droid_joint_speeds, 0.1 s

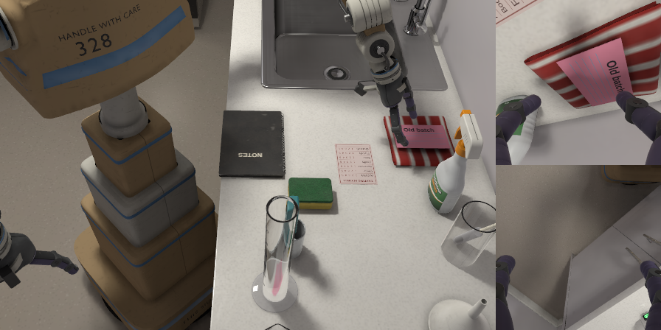R joints 130 1 135 77 54 48 103, 454 -427 1107, 0 0 -100, 0 100 0, 126, tips 0 -74 146, 0 74 147. L joints 101 35 -121 69 -52 -10 58, 594 415 980, 47 20 -86, -38 92 1, 78, tips 0 48 146, 0 -47 146. Torso joints 568. Camera 913 -405 1805, -46 44 -77, 69 72 0

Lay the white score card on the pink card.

[0.00, 0.00, 0.00, 0.00, 0.00, 0.00, 0.00, 0.00, 0.000, 0.000, 0.000, 0.000, 0.000, 0.000, 0.09, 0.24, -0.05, 0.38, 0.31, 0.26, -0.87, 0.37, 0.000, 0.000, 0.000, 0.000, 0.000, 0.000, 0.000]
